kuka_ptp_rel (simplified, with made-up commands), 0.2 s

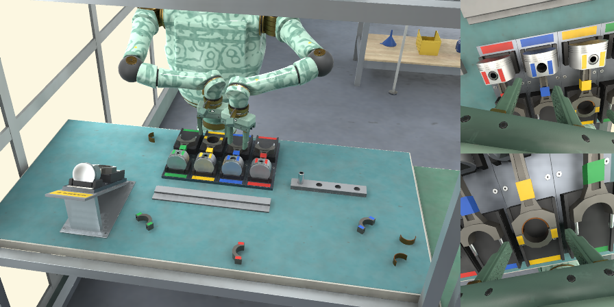R joints 76 4 -101 104 100 -100 -46, 309 46 84, 0 0 -100, -1 -100 0, 88. L joints 86 38 -98 105 109 -94 74, 438 157 133, 0 -1 -100, -39 -92 1, 50. Torso joints 400. Base. Camera 1961 375 1152, -81 -13 -57, -16 99 1

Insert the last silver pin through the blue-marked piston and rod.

R: PTP_REL {A1 0.35, A2 0.42, A3 0.47, A4 0.33, A5 0.77, A6 0.03, A7 -0.33}
L: PTP_REL {A1 0.02, A2 -0.05, A3 -0.01, A4 0.01, A5 0.01, A6 -0.02, A7 0.07}
